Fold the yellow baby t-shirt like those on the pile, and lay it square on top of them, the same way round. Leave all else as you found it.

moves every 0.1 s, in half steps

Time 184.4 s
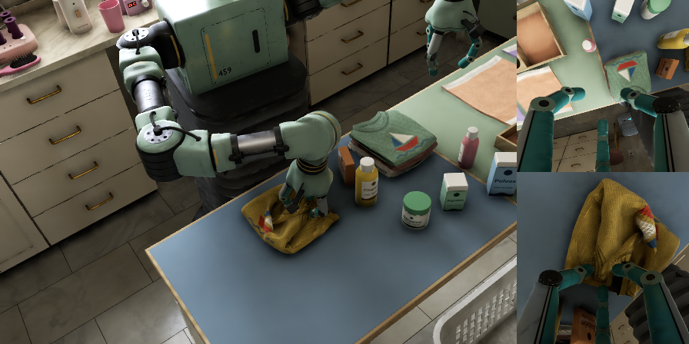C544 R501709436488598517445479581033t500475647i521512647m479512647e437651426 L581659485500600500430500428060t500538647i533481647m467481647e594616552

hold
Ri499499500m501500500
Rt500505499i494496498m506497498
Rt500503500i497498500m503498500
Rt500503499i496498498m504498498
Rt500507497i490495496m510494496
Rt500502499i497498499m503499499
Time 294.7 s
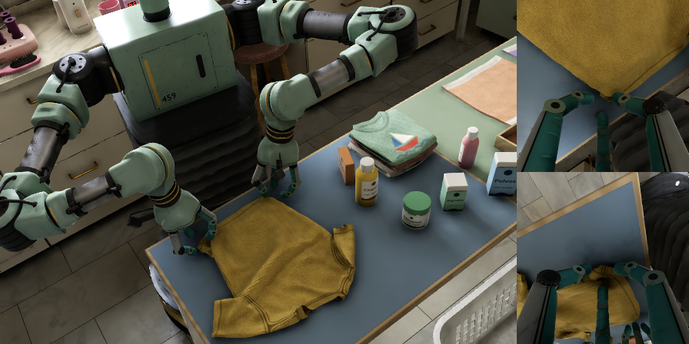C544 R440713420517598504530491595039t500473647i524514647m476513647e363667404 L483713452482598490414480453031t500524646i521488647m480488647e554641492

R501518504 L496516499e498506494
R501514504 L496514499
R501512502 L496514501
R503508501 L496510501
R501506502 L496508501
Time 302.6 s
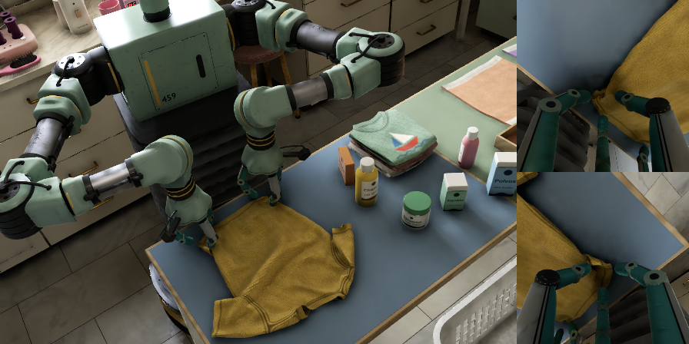C544 R443712422507600501434504575042t500471647i525514647m475515647e372655402 L479712449496600494543497410042t500529647i525486647m475485647e546649479

R501520502 L500522500
R499522503 L501520502
R499518503 L499518503
R501514502 L499512503
R501506502500500500500 L498508501
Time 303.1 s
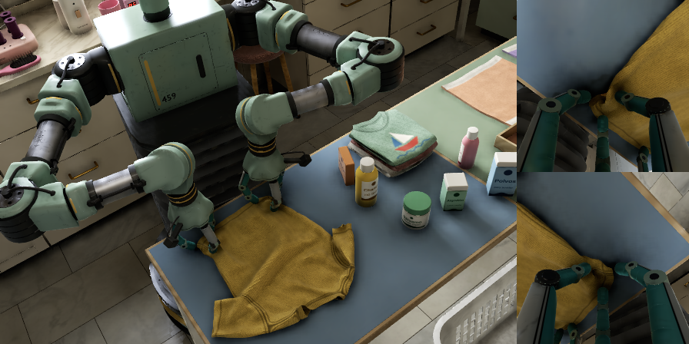C544 R443717422507600501434504575042t500471647i525515647m475515647e372657402 L479717449496600494543497410042t500529647i525486646m475485647e546652479

hold
Rt500499500
Rt500501500 Lt500498500i498501501m502501500
Rt500508497i490494496m510494496 Lt500492497i491505497m510506496
Rt500516494i481489491m520489491 Lt500484494i482511492m520511491
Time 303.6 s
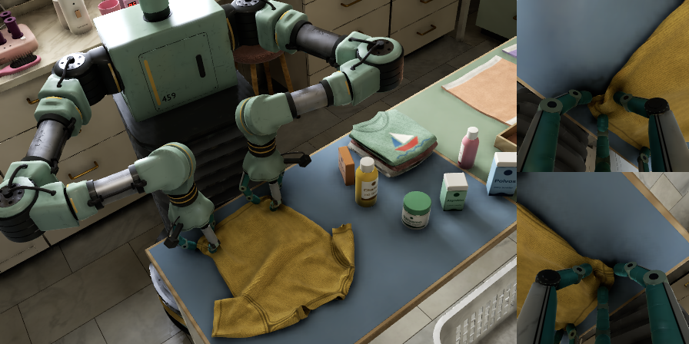C544 R444717422507600501434504575031t500476645i520512645m480512645e372657402 L479717449496600494543496410031t500524645i520488645m480489645e545652479

Rt500521491i475485486m525485486 Lt500481492i477513488m523513488
R499500503t500513495i485491492m515491492 Lt500490497i488507495m512507495
Rt500502501i497499501m503499501 Lt500499501i499500501m501501501
Rt500499502i500501502m501501502 Lt500501502i501498503m499499503
Rt500497502i503503503m498503503 Lt500503502i503497503m496497503
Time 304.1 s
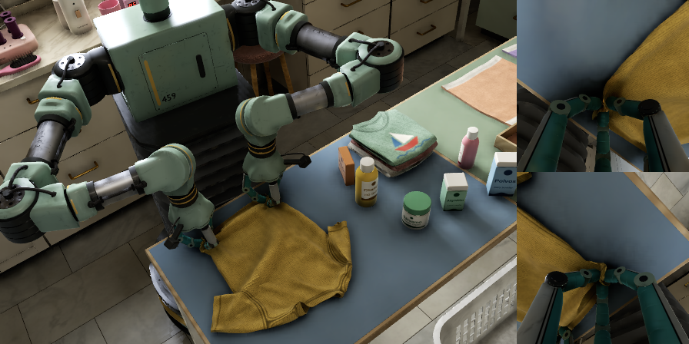C544 R443717422507600501434504575006t500487642i509504641m491504641e372658402 L479717449496600494543496410008t500513643i510494642m491495642e545652479

Rt500492503i508506504m492505504 L501498502t500508503i508495504m492495504
Rt500489504i512507505m488507505 Lt500510503i510494504m489493504
Rt500489504i510506504m490506504 Lt500510503i509495503
Rt500491503 Lt500509503
Rt500496502i501501501m499501501 Lt500504502i502499501m499500501
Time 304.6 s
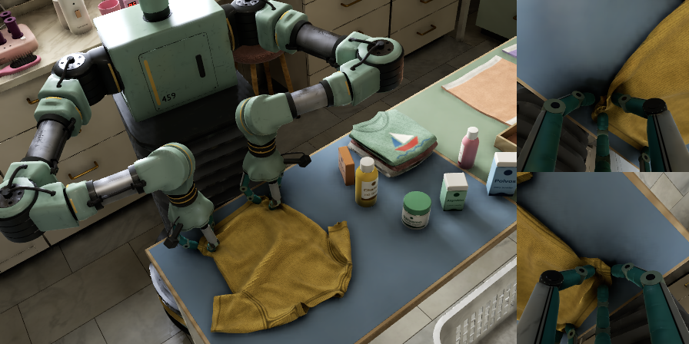C544 R443717422507600501434504575030t500477646i520511646m480512646e372658402 L479717449496600494543496410030t500523646i519489646m480488646e545652479

Rt500504499i494496498m507496497 Lt500495499i492505497m509505497
Rt500512496i485491493m516491492 Lt500486495i483510492m518511491
Rt500518492i478487487m523487487 Lt500481491i476514486m524514485
Rt500515493i482490489m518489489 Lt500485493m518510489
Ri488494494m512494494 Lt500491497i488506494m512506494
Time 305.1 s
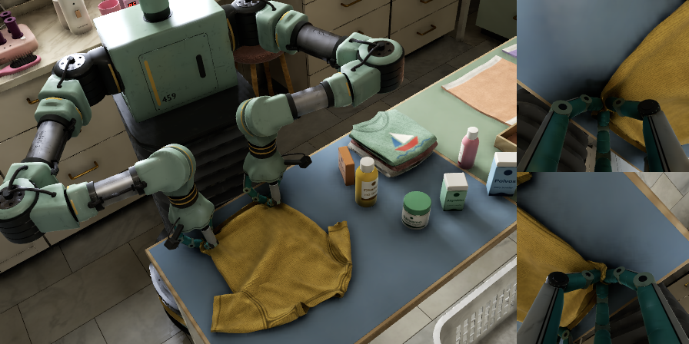C544 R444717422507600501434504575003t500489642i508503640m492503640e372658402 L479717449496600494543496410004t500512642i508496641m492496641e545652479

Rt500509496m512494493 Lt500490496i487507493m513506493
Rt500511494i486493491m515493491 Lt500488494i484508490m515508490
Rt500513494i485493490m516492490 Lt500487493i483509489m516509489
Ri484492490 Lt500486493m517509489
hold
Rt500513493i483491489m517491489 Lm517509488
Rt500514493 Lt500486492i482510488m518510488
Rt500514492
Rm518491488 Lt500485492
Rt500515492i482491488m518490488
hold
Lm518510487
Ri482490487m519490487 Li481510487
hold
Rt500516491
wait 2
Ri481490487
L499500503500498500500
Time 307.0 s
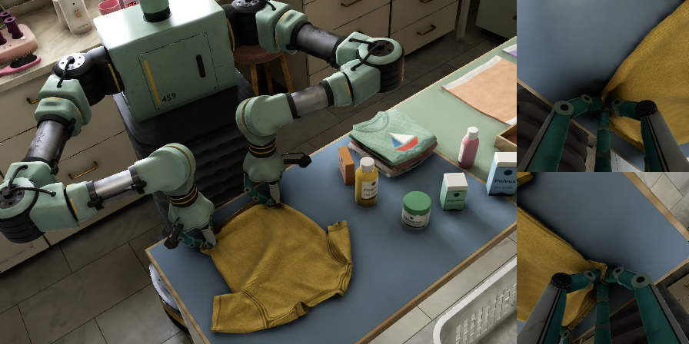C544 R444717422507600501434504575002t500490644i507504643m493504643e372658402 L479717449496600494543496410003t500512644i508496642m492496643e545652479

R499498503500502500500 L499498503500496500500
R499494503500506500500 L501492502499492503500
R499488503502510499500 L501488502499488503500
R499482503502514499500m520489486 L501482502499484503500
R498476501501516497500 L499476503499480503500
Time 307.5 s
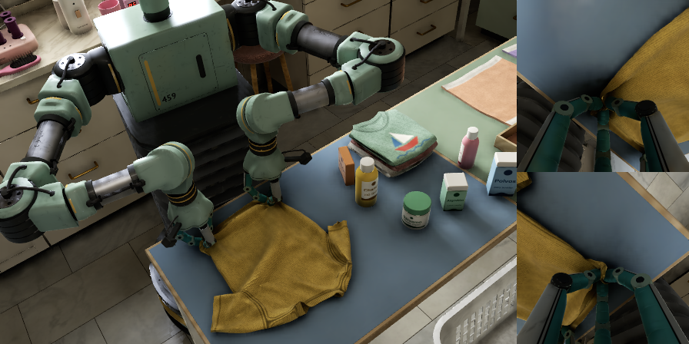C544 R443716422508600502438503578002t500490644i507504643m493503643e372657402 L479716449495600493550496413003t500512644i508496642m492496643e546652480

R498472501501518497500 L499472504499476503500
R496470501501520497500 L501470504499472503500
R497470503501522497500t500517490 L501470504499470503500
R499470503501522497500 L503470501499470503500
R499468503501522496500 L501470502497470503500
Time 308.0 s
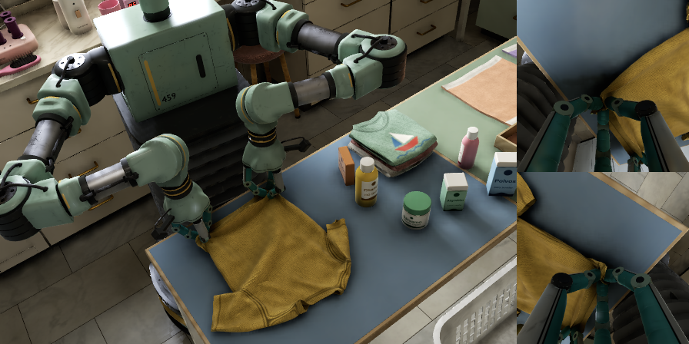C544 R443710422510600501450504586002t500490645i507503643m493503643e370656402 L479710449495600492566497425003t500512644i508496642m493496643e547651481

R499468503501522497500 L501470502497470503500
R499468503501522497500 L501470504497470503500t500485491
R499470504501522497500 L502470506499470503500m519510487
R499470504501522497500 L501470508499472503500
R498470507501522497500 L501470508499470503500
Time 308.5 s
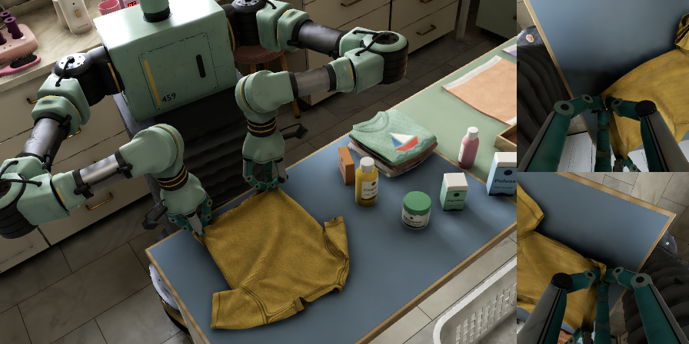C544 R443704422512599500464504593002t500490645i507503643m493504643e370654402 L480704450495599489580497440003t500511644i508497642m493497643e547649482

R496470508501522497500 L501470508499470503500
R497470509501522497500 L501470508499470503500
R497470509501522496500 L501470508497470505500t500485491
R497470511501522496500 L499470511497470505500
R496470512501522497500 L500470513497470503500
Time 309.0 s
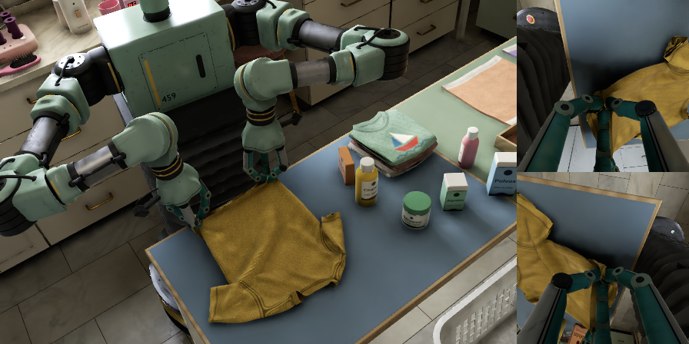C544 R443699424514599499479504598002t500490645i508503643m493504643e369652402 L480699451495599487591499458003t500511644i508497642m493497643e548648483

R496470514501522497500 L500470513499470503500
R494470515501522497500 L500470513499472503500
R495472516501522497500 L498472513499472503500
R495472516501522497500 L498472513499472503500
R495474516501522497500i480490486 L499474515499472503500
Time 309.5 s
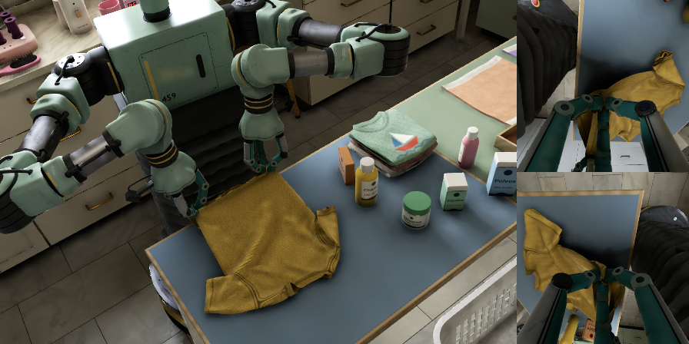C544 R442694426516599498494503600002t500490645i508503643m493504643e369650402 L480693453496599484597500477003t500511644i508497642m493497643e548646483

R496474514501520497500 L500476513499474503500e501484504
R496478514501518497500 L500478513499476503500e501486504
R497482511501514497500 L499482511499482503500
R499486509501510497500 L499484509499486503500
R498490507
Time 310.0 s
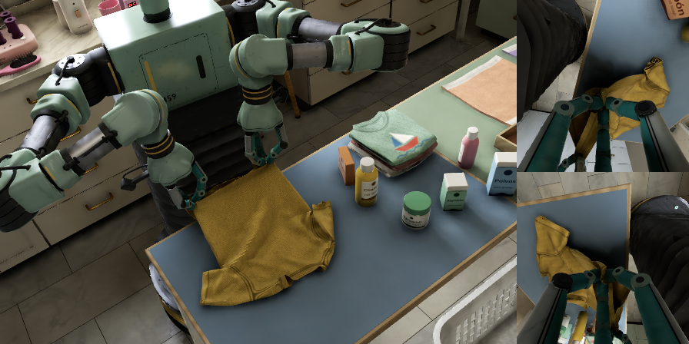C544 R441690428517598497505502600002t500490645i508503643m493504643e370649402 L480690455496598483600502491003t500511644i508497642m493497643e548643483

R499492504500504500500 L499494504500494500500
hold
hold
R499498503
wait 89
R497500505 L497500505
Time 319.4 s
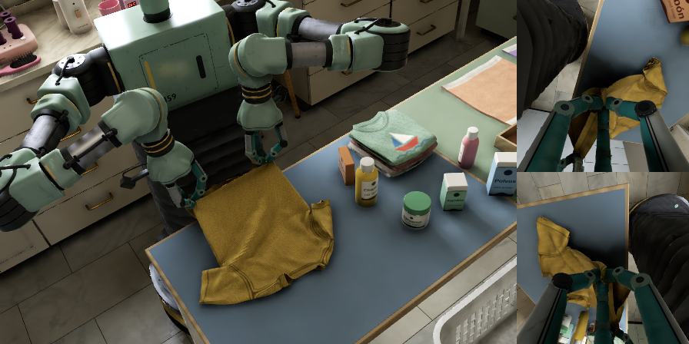C544 R441690429517598497506502600002t500490645i508503643m493504643e370649402 L480690455497599483600502492003t500511644i508497642m493497643e548643483

R494502508502500499500 L495502510502502499500
R491508516503500501500 L491506516504504501500
R486512522504500501500 L486512522506506500500
R483516525504498501500 L483516525508506499500
R484520527504500501500 L484520527508506499500
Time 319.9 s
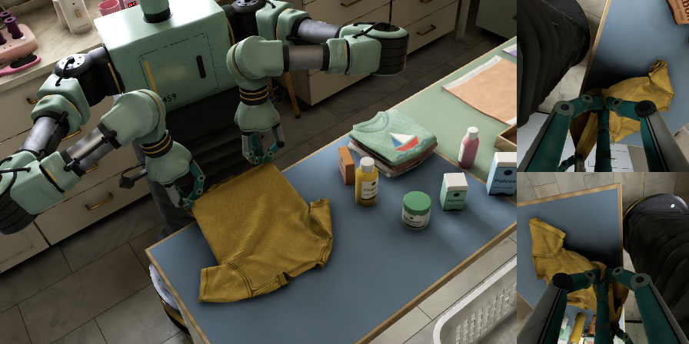C544 R439692432517599499506500600002t500490645i508503643m493504643e369651402 L478692458496599487599502490003t500511644i508497642m493497643e547644481

R483522525504500501500 L484522527508508499500
R483524525505500503500 L483524525508508499500
R484526522507500502500 L485526524508508499500
R486526522 L486526522508508499500
R487528519506500500500 L487528519508508499500
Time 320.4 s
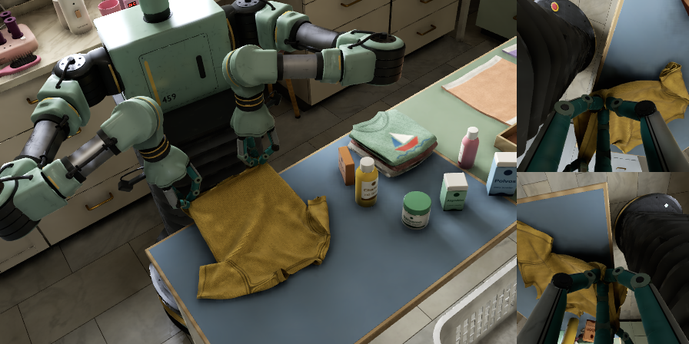C544 R436697436516599503506496600002t500490645i508503643m493504643e367656402 L475697463496600492599502484003t500511644i508497642m493497643e545648479

R489530518504498501500 L489530516510508499500
R489532516507498502500 L491532516510508499500
R491532516 L491532516510506499500
R490534514505500503500 L492534515508506499500
R492534513504500501500 L492534513508508499500
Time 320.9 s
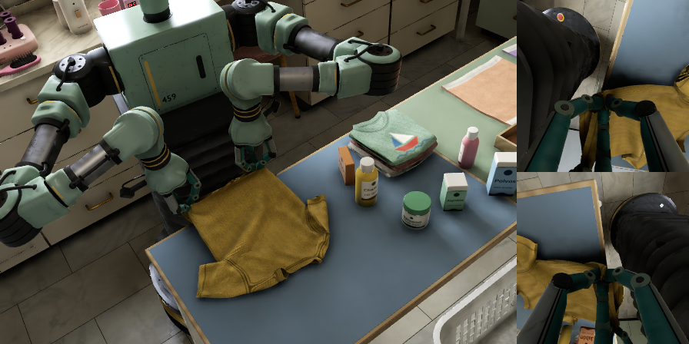C544 R434704439515599507505493600002t500490645i508503643m493504643e366661403 L473704466497600499598503480002t500511644i508497642m493497643e543653477

R494534513504500501500 L493534511508508499500
R495532510504500501500 L492532509508506499500
R496526508504500501500 L496526508506504500500
R497520505 L498520507504504501500
R497510503t500511493i486493491m513493491 Lt500490495i487506493m513506492
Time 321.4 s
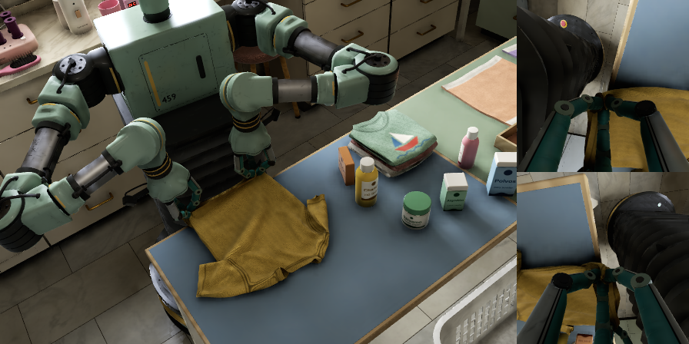C544 R433710440515598510505490599002t500490645i508503643m493504643e364666404 L472710467497600504597504476003t500511644i508497642m493497643e542657476

R496502501t500500499i499500499m501500499 L502502506t500501500i499499500m500499500
R496496499t500489502i510507503m489507503 L504496505t500510503i510493504m489493504
R496494499t500491502i509507503m490506503 Li510493504
R496494499t500486502i514510503m485509503 L504494505t500514502i514491503m485491503
R496494499t500495501i506504502m494504502 L504494505t500504500i505496501m494496501
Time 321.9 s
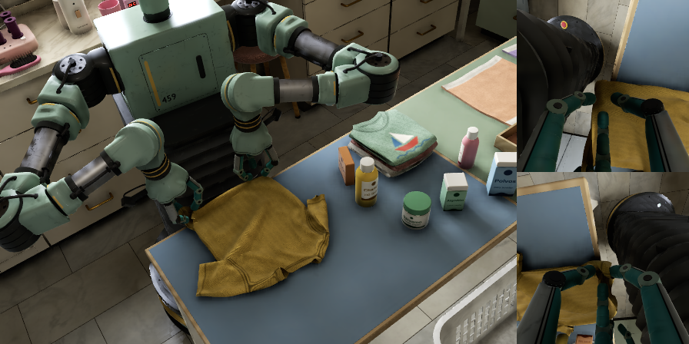C544 R432710440515598510505489599029t500477647i519511646m481511646e363667404 L472710468497600505597504475031t500524647i520489647m480489647e542658476

R496494499t500491500i509505501m491505501 L504494505t500508500i508495500m492495500
R496494499i506503500 L504494505
R496494499 L504496505
R496494499 L504494505
R497488499 L503490503499504498500
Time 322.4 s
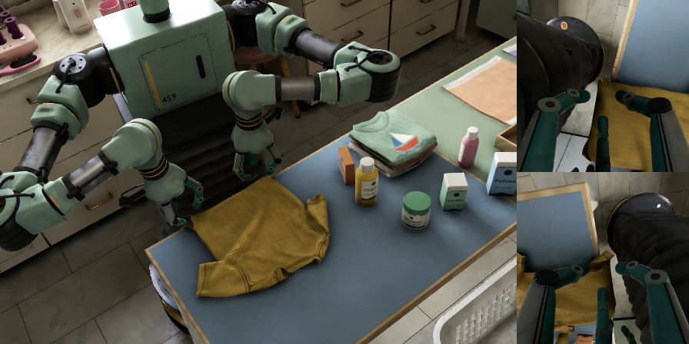C544 R431710439515598510505490599044t500470647i526515647m474515647e361666404 L473710468497600505597504475044t500530647i526485647m474485647e543657477

R498482501 L501484504497508499500
R498470501 L501474504497514499500
R496460501 L501466504497520499500
R496452499 L501458504497526499500
R493448498500498500500 L504454505497530499500
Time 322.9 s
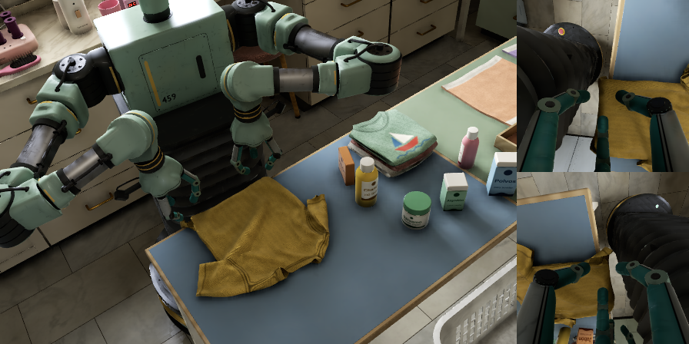C544 R431703439515598509505490599044t500470647i526515647m474515647e361662404 L474704469498600503593503464044t500530647i526485647m474485647e543652477

R494450496498496501500 L506454506496534499500
R495456491 L508456506496536499500
R502460480499496503500 L513460502496538499500
R506464468499496503500 L521464495495540497500
R512468454499494503500 L529468486497540497500
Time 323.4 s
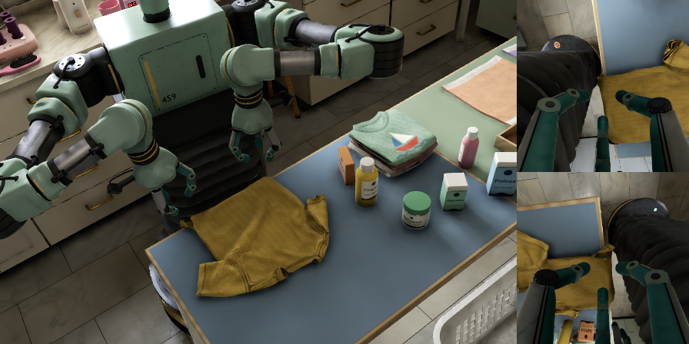C544 R431695435513599509502490600044t500470647i526515647m474515647e361656403 L476696468500600500581500441044t500530647i526485647m474485647e545644479

R516472442 L537472477497540497500
R520476434498494501500 L542474469497540499500
R521480430498496501500 L547476465496540499500
R521484430496496501500 L549480463496540499500
R521488432496496501500 L551484462495540497500
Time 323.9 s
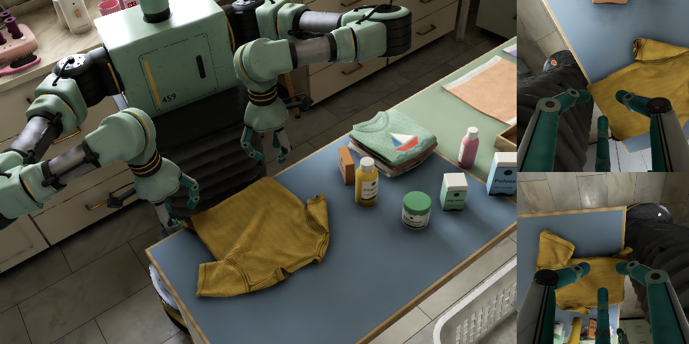C544 R435691421512599509499491600044t500470647i526515647m474515647e361651403 L485692462501600498561498421044t500530647i526485647m474485647e550637486

R521494436496494501500 L547488463495540497500
R520496441 L545492466495540497500
R518498441498494501500 L542496467495540497500
R519500443496496501500 L542500467495540497500
R518502441497496503500 L540502468495540497500
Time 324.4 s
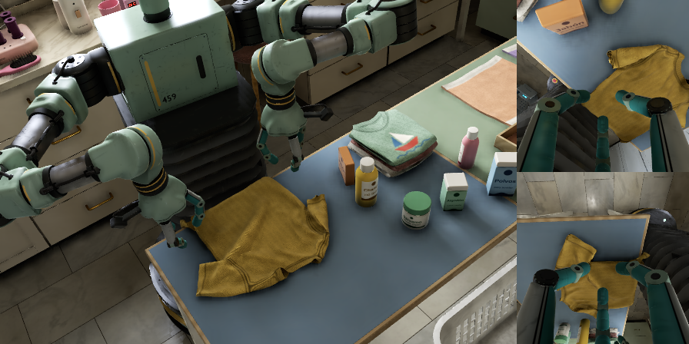C544 R439691409511599508495493600044t500470647i526515647m474515647e363648403 L494691454501600495537495407044t500530647i526485647m474485647e553634493

R519504443496496501500 L540504468495540497500
R518506441498494501500 L540506468496540499500
R519508443498494501500 L539508466496540499500
R517510444 L537510466496538499500
R518512447496496501500 L536512469495536497500
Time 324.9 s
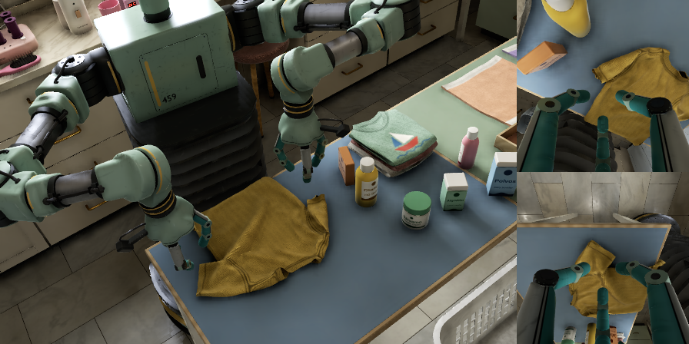C544 R443693397509599508492493599044t500470647i526515647m474515647e368646402 L502693447500600492510492401044t500530647i526485647m474485647e556634497

R516512454 L531514473495532497500
R514512460496496501500 L526514477495528497500
R511508469 L521510482496522499500
R508506478 L515506487497516499500
R504502488 L508502493
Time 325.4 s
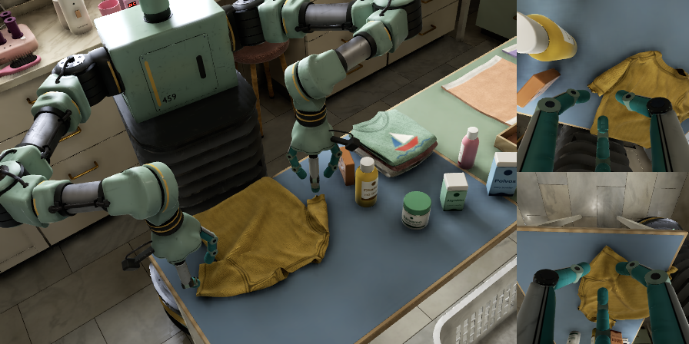C544 R445696389509599506490495599044t500470647i526515647m474515647e372646402 L507696442499599490493490401044t500530647i526485647m474485647e557635499

hold
hold
hold
R499500503500496500500t500504500i497498500m504498500 L499500503
R499502504500492500500t500505499i493496498m507496498 L499502503500502500500
R498506507498484501500t500503500i497498500m503498500 L499506504500504500500
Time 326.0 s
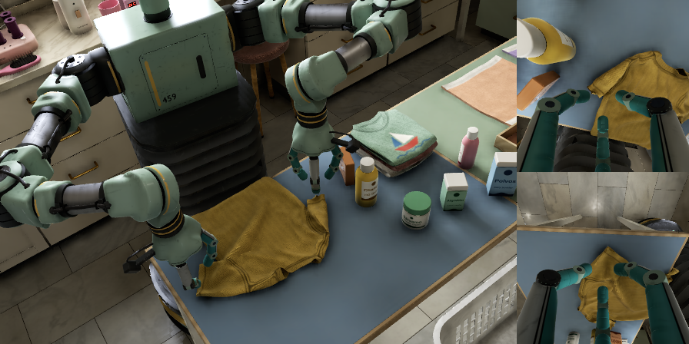C544 R446696389508599506488495599035t500474646i522513646m478513646e373646402 L507696442499599490492490401044t500530647i526485647m474485647e557635498

R498510507497478499500t500506498i493496497m508495497 L499510504500506500500
R499512509497470499500t500500501i501501501m499501501 L500512506500508500500
R499516509497466499500t500499501i502501501 L500516506500510500500
R497518509497460499500 L500518506500510500500
R497520509496458499500m498501500 L500518506500510500500
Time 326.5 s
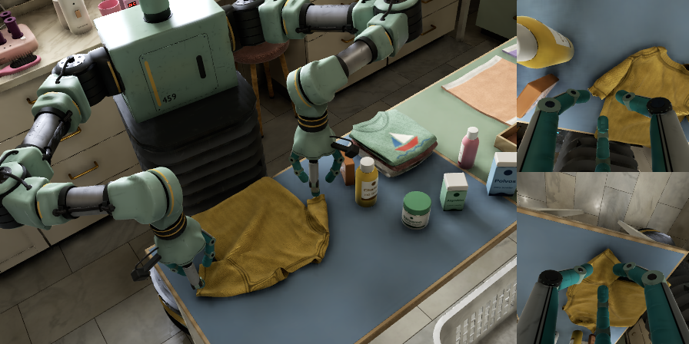C544 R446699390508600506466497594035t500475647i522513646m478513647e372647402 L508699443499599490486490401044t500530647i526485647m474485647e557637499

R497520509496458499500 L500520506500510500500
R499520509496458499500 L500520506500512500500
R499520509497458499500 L500520506500512500500
R498520507497456499500 L501520504498512501500
R498520507496456499500 L501520504498512501500
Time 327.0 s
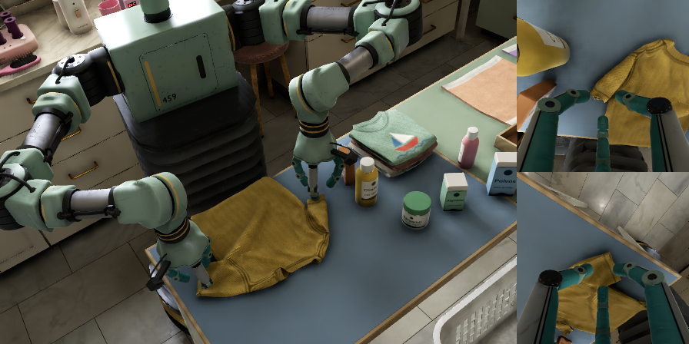C544 R445704392506600506440499580036t500475647i522513647m477513646e372648402 L508704444498599490478490403044t500530647i526485647m474485647e558639499

R500520506496456499500 L501520504500512500500
R500520506496456499500 L499520504500512500500
R499520504496456499500 L499520503500512500500
R499520503496456499500 L499520503500510500500
R499520503498458501500 L499520503500510500500
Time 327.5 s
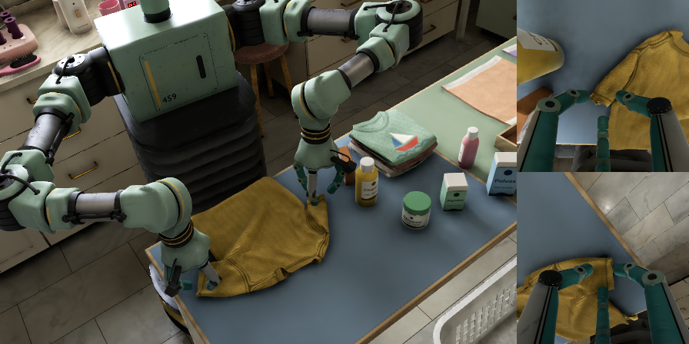C544 R445709392505600505418501558036t500475647i522513647m477513646e373648402 L508708444497599490470490405044t500530647i526485647m474485647e559642500

R499520503497458499500 L499520503500508500500
R499520503497458499500 L499520503
R499522503496456499500 L499520503500504500500
R499520503496458499500 L499520503
R499520503496468499500 L499518503
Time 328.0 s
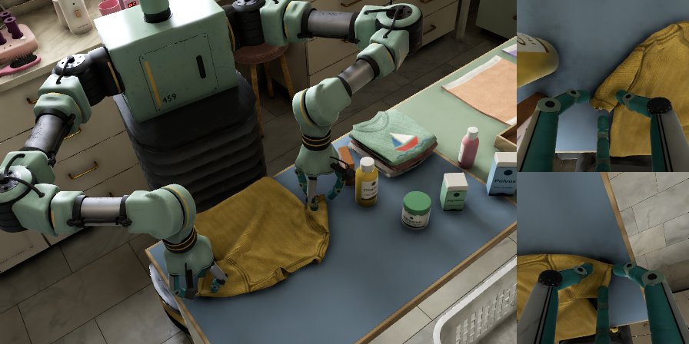C544 R445713392504600504405503531036t500475647i522513647m477513646e373649401 L508713444497599491467490406044t500530647i526485647m474485647e559645500

R499518503 L498518501
R498518501 L498516501
R498514501500498500500 L498514501
R498510501 L500510500
R499506503 L501506502
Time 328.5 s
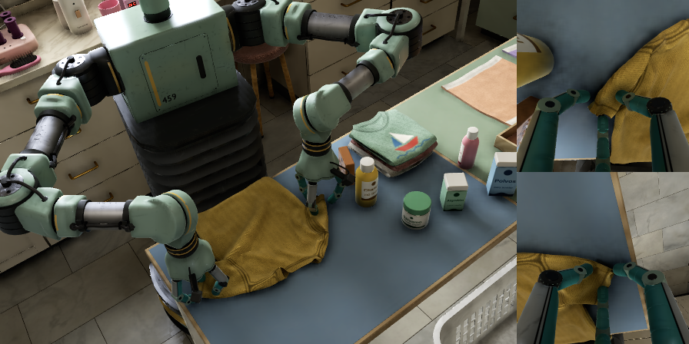C544 R445717392504600504404503526036t500475647i522513647m477513646e373651401 L508716444497599490467490406044t500530647i526485647m474485647e559647499

hold
R499502503 L499500503
hold
Rt500504499i496498499m504498499 Lt500497499i497501499m503501499
Rt500511496i487493495m512493495 L498500501t500490497i489506496m511506496
Rt500517493i480488490m520488490 Lt500483494i480512491m520512491
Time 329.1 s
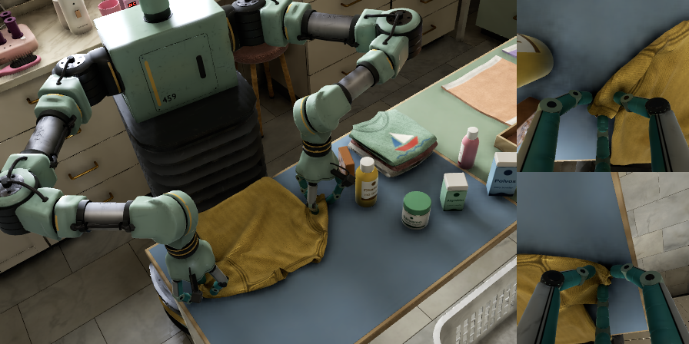C544 R445717392504600504404503526020t500482644i515509644m485509644e374651401 L508717444497599491467490406030t500524645i520489644m480489644e559647499

Rt500514494i483490491m517490491 Lt500481492i477513488m523513488
Rt500507498i492495497m508495497 Lt500485494i483510491m517510491
Rt500501501i498500501m502500501 Lt500494499i494503499m506503499
Rt500502500i497499500m503499500 L498498501t500497500i495502500m505502500
Rm504499499 Li496502500
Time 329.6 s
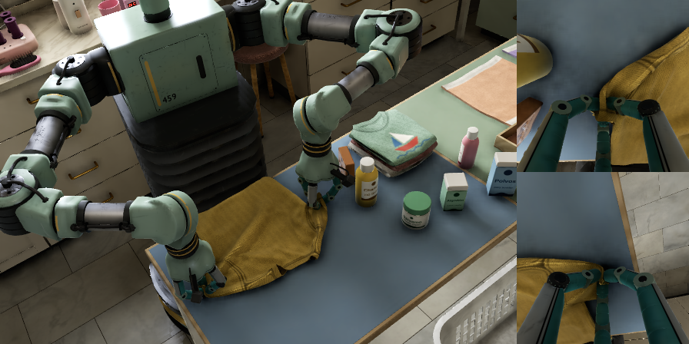C544 R445717392504600504404503526005t500488643i509504642m491504642e373652401 L508717444497599490467490406005t500513642i509496641m491496641e559647499

Rt500504499i495498498m505498498 Lt500495499i495502499
Rt500506498i492496496m508496496 Lt500497500i497501500m503501500
Rt500509496i489494494m511495494 L498498501t500496500i495502499m505502499
Rt500513493i484491489m517491489 L497498499t500490495i488507493m513507493
Rt500514492i483491488 Lt500487493i484509490m516509490
Rt500514492m517491488 Lt500485492i482510488m518510488
Ri482491488 L498500501
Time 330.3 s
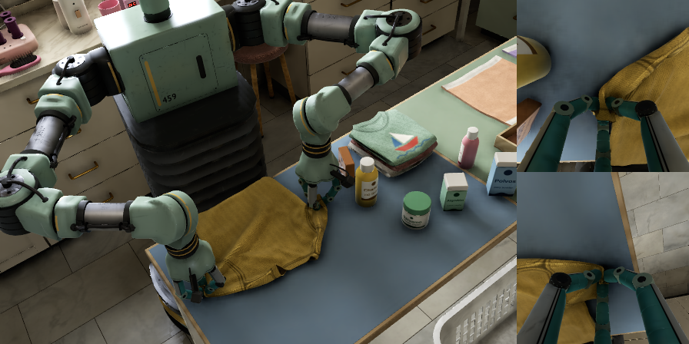C544 R445717392504600504404503526003t500490643i508504642m492504642e373651401 L508717443496599490467490406004t500511644i508496643m492496643e558647498

Rt500514492 Lt500485491i482510487m519510487
L498500501t500485491
Ri482490488m518490488
L497498499
hold
Rt500515492
hold
L500500500
R499500503t500515491
hold
Ri481489487
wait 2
R498498501m519490487 L499496503
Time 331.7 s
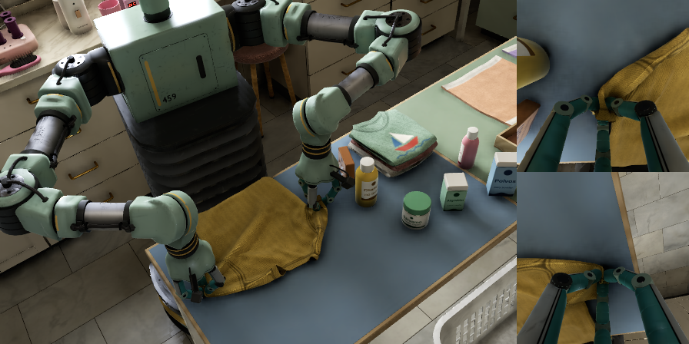C544 R445717392504600504404503526003t500490644i508504643m492504643e373651401 L507717443496599490467490406004t500511644i508496643m492496643e558648498

R498496501 L501494502500502500500
R497492499 L501490502498504501500
R497486499500498500500 L502488499498506501500
R497482497 L504484499498508501500
R496480495501496497500 L506482498500510500500
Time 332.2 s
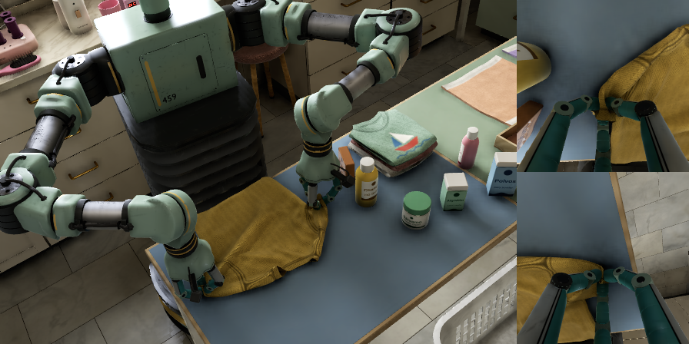C544 R445716392504600504403503525002t500490644i508504643m492504643e373651401 L508716443496599490464489407004t500511644i508496643m492496643e558647499

R496482493501496497500 L505482496500512500500
R497484492501496497500 L507486496500514500500
R499488490499496498500 L508490491500514500500
R500490487499496498500t500516491 L509492489498514501500
R503492484499496498500 L510492486498514501500
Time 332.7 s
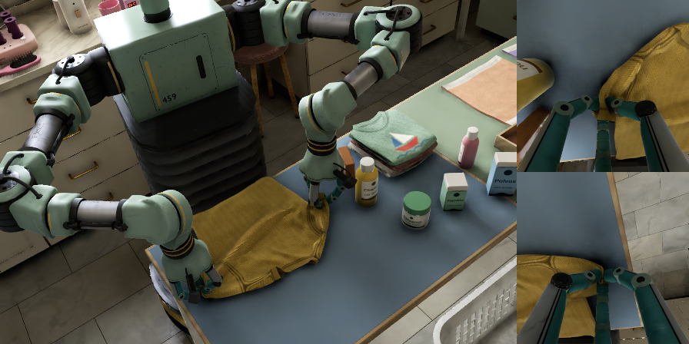C544 R445713389505600504403504523002t500490644i508504643m492504643e373649402 L510714441495599490455489411004t500511644i508496643m492496643e559645499

R504494482501496497500 L509494484498514501500
R506494481501494497500m519489486 L511494484500514500500
R506494479 L513494481500514500500
R507494477499496498500 L512494479500514500500
R507496477499496498500 L512496479498514501500
